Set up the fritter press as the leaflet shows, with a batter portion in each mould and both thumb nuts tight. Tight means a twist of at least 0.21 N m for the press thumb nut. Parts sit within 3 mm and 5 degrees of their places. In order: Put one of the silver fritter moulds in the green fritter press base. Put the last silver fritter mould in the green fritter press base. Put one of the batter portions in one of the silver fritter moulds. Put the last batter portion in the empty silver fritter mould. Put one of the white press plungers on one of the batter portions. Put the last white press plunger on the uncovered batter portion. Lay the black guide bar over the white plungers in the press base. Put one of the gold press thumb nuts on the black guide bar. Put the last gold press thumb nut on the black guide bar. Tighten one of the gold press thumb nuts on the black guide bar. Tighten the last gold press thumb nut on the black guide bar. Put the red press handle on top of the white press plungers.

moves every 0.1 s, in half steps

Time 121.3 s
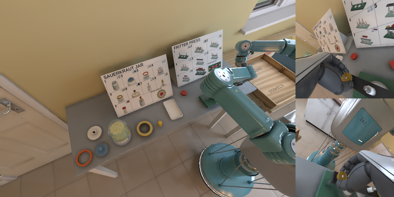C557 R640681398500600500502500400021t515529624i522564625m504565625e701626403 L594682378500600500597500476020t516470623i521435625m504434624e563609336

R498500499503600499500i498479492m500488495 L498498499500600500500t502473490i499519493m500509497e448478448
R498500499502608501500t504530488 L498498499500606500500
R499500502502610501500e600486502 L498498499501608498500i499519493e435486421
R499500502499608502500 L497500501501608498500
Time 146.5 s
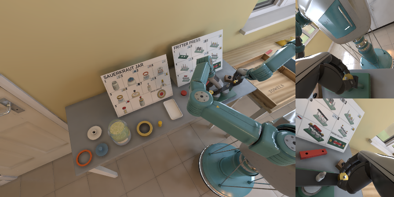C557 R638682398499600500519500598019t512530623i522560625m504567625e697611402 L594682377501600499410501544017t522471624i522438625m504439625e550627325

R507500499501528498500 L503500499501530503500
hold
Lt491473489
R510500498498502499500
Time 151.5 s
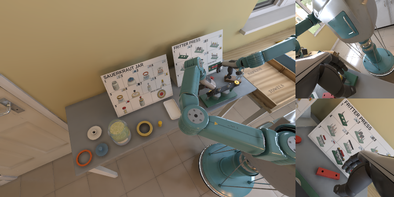C557 R617677410500600501447500585048t515516624i521578625m504578625e700609402 L573666363499600500401499511045t515483625i521423625m504423626e537619302

R467522521499462502500 L466486478500466500500
R467530521500464500500 L468488479501466498500
R468542519500464500500 L470490480501468498500
R470560518501466503500e484536501 L475494483500474500500
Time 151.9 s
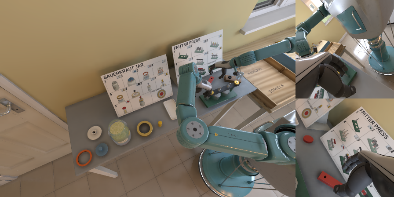C557 R610684415500600500426500567048t515516624i521578625m504578625e699615403 L567663358500600500401500487045t515483625i521423625m504423626e534619290

R476576517501472503500 L483496489500482500500
R486570511500482500500 L491498495
R494554503500492500500
R498528499
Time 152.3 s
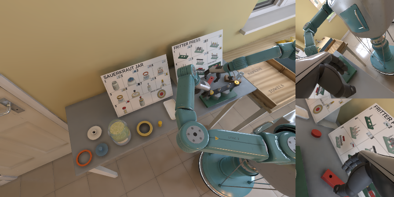C557 R607698416500600500419500559048t515516624i521578625m504578625e696623403 L565663357500600501402500481045t515483625i521423625m504423626e533619286

R500510500
hold
hold
R500514496
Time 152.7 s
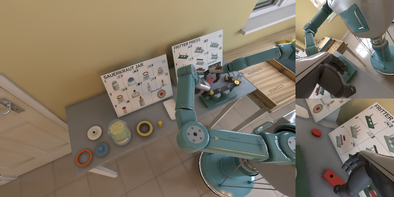C557 R607698416500600500419500559048t515516624i521578625m504578625e696624403 L565663357500600501402500482045t515483625i521423625m504423626e533619286

R500528491
R499534493
R499532497t501503500i500498500m500497500
R498526499t501508500i500492500m500492500
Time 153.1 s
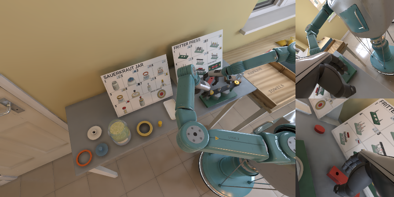C557 R607705415500600500419500559045t515517624i521577625m504577625e695629402 L565663357500600500402500482045t515483625i521423625m504423626e533619286

R501520498t500512500i500489500m500488500
R501510498t500511500i500489500m500488500
Rt500510500i500489500m500489500
Rt500498500i500496500m500500499
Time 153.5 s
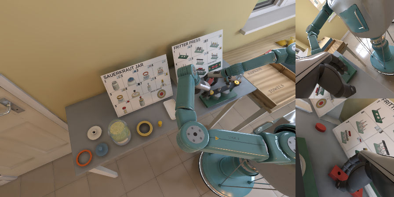C557 R607707415500600500419500559025t515526625i522565626m504565626e695630402 L565663357500600501402500482045t515483625i521423625m504423626e533619286

Rt500504499i499500500m500499499
Rt501513496i499496498m500497498
Rt502520494i499492497m500494498
R498500499t502519494i500490496m500493497
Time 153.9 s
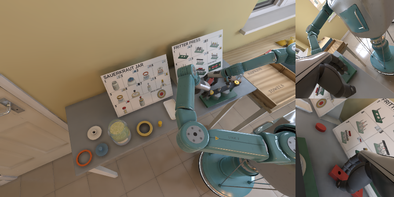C557 R607707415500600500419500559023t515528624i521566625m504566625e695630402 L565663357500600500402500482045t515483625i521423625m504423626e533619286

Ri500488496m501491497
Rt501518495
hold
R500496500m500492498
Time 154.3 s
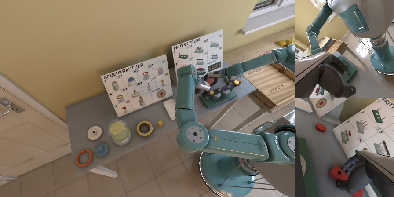C557 R607707415500600500419500559023t516528624i521565625m505565625e695630402 L565663357500600500402500482045t515483625i521423625m504423626e533619286

R500480500e501482503
R500460500e504468505 Le503492499
R500438500e509458505
R501422498e512452504
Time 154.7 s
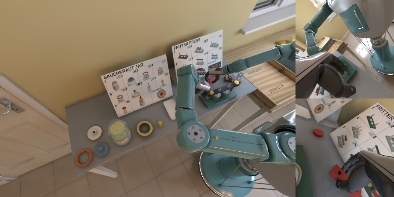C557 R607697415500600500419499559023t515528624i521565625m504565626e696625402 L565663357500600500402500482045t515483625i521423625m504423626e533618286

R502416501e512448502
R501416503e513448500
R499432502
R498454499
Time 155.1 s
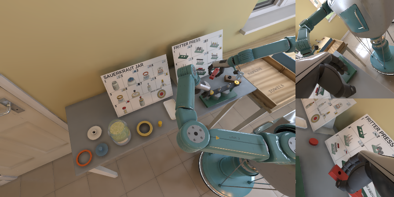C557 R607682415500600500419500559023t515528624i521565625m504565626e698615403 L565663357500600500402500482045t515483625i521423625m504423626e533618286

R498476499
R500492500
hold
hold
R502480496500508500500
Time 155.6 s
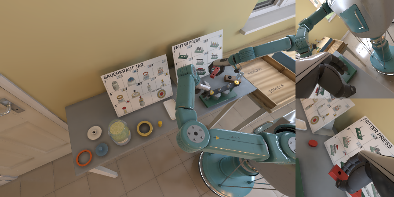C557 R607679415500600500419500559023t515528624i521565625m504565626e698613403 L565663357500600500402500482045t515483625i521423625m504423626e533618286

R503460490500518500500
R505448473501526498500
R508450450501532498500 L500500500
R509466426501538498500e472454481
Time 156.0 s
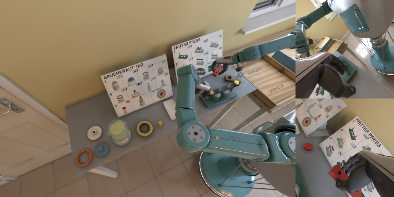C557 R608670409500600500431500572023t515528624i521565625m504565626e697607401 L565663357500600500402500482045t515483625i521423625m504423626e533618286

R510484411501538498500
R511500404501538498500
R512510412501536498500
R509516435501528498500
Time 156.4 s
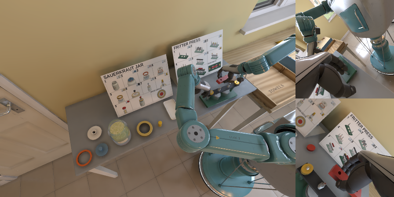C557 R611669390501600501453499588023t515528624i521565625m504565626e687602396 L565663357500600500402500482045t515483625i521423625m504423626e533618286

R506518463501518498500
R504514484499510497500
hold
hold
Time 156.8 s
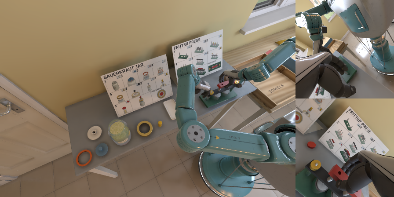C557 R611672385502600501462500592023t515528624i521565625m504565626e683603395 L565663357500600500402500482045t515483625i521423625m504423626e533618286

Rt500518494i499489497m500491496
R501500498
R502508496503498499500e496498498
R504516497e493502496
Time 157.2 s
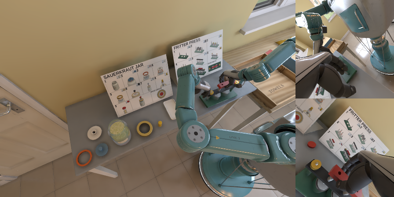C557 R612672385502600502461499592023t515527624i521565625m504565625e683603394 L565663357500600501402500482045t515483625i521423625m504423626e533618286

R503518499e495502497
R503518499e497508501
R501518498e494510499
R500518500e494510499
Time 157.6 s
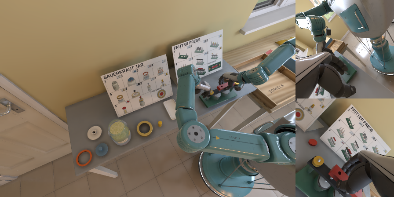C557 R612676385503600502461499592023t515527624i521565625m504565625e682604394 L565663357500600500402500482045t515483625i521423625m504423626e533618286

R499510502e499508502
Re499508502
hold
hold
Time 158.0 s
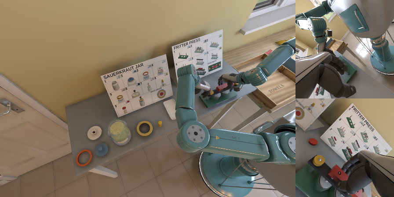C557 R612678385502600502461499592023t515527624i521565625m504565625e681605394 L565663357500600500402500482045t515483625i521423625m504423626e533618286

Rt500514497i500492498m501494498
Rt500505499i500497499m500498499
Rt500499500i500501500m500501500
Rt500499500
Rt500499500i500502500m500502500
Rt500498500i500502500m500502500
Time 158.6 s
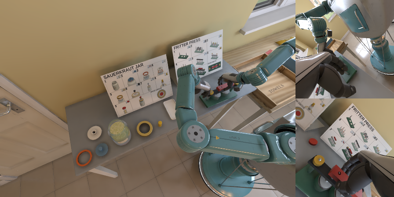C557 R612678385502600502461499592027t515525624i521567625m504567625e681605394 L565663357500600500402500482045t515483625i521423625m504423626e533618286

Rt500495500i500506500m500507500
Rt500493500i500507500m500508500
Rt500495500
Ri500503500
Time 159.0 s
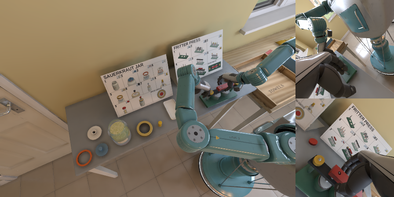C557 R612678385502600502461499592040t515519624i521573625m504574625e681605394 L565663357500600500402500482045t515483625i521423625m504423626e533618286

hold
hold
R503478499
R508456497t500497500i500503500m500503500
R530444495t500492500i500509500m500508500
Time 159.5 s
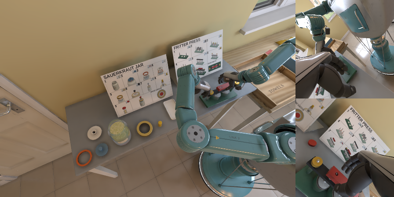C557 R613673385502600502461499592043t515518624i521575625m504576625e683603395 L565663357500600500402500482045t515483625i521423625m504423626e533618286

R556444491t500487500i500514500m500513500e548456507
R580448489t500484500i500516500m500516500
R593452490
R596456489
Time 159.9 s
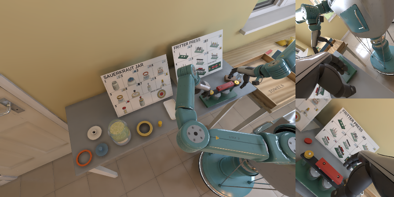C557 R628662383502600503461498592076t515502624i521593625m504593625e697595397 L565663357500600501402500482045t515483625i521423625m504423626e533618286

R591460489
R573468490
R548476493
R524488497
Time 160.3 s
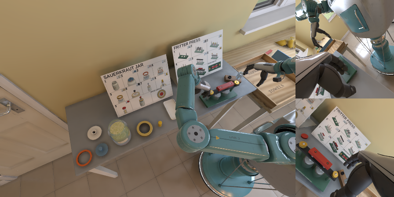C557 R643655381502600503461498592080t515499624i521594625m504594625e711591398 L565663357500600501402500482045t515483625i521423625m504423626e533618286

hold
hold
R500502500
Re499494497
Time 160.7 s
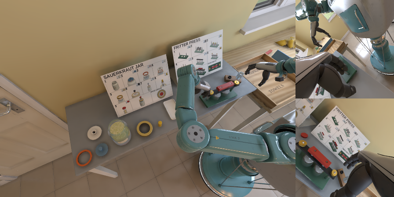C557 R645654381502600502461499592080t515499624i521594625m504594625e712590398 L565663357500600500402500482045t515483625i521423625m504423626e533618286

hold
hold
R500500500
hold
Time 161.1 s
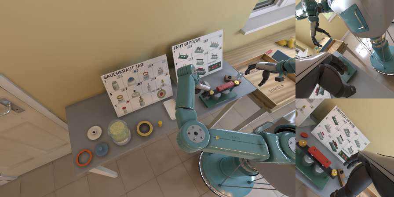C557 R645654381502600502461499592080t515499624i521594625m504594625e712589398 L565663357500600500402500482045t515483625i521423625m504423626e533618286

hold
hold
hold
hold
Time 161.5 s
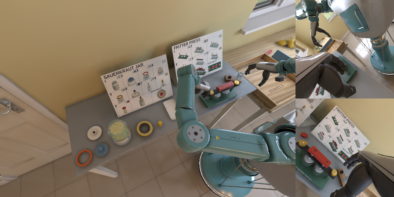C557 R645654381502600502461499592080t515499624i521594625m504594625e712589398 L565663357500600500402500482045t515483625i521423625m504423626e533618286

done
